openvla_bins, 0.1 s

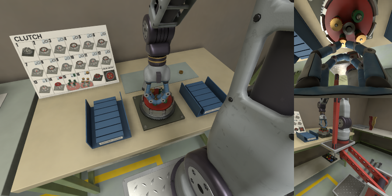R 36 4 516, 2 80 59, 100 -6 5, 8, tips 18 -10 143, 18 13 145, -18 5 142, -18 -4 142. Base. Head -19 49. Camera 1374, 0 -65 -76

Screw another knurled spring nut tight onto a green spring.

126 128 128 129 144 146 0 128 128 128 128 128 128 128 128 128 128 128 128 128 128 128 128 128
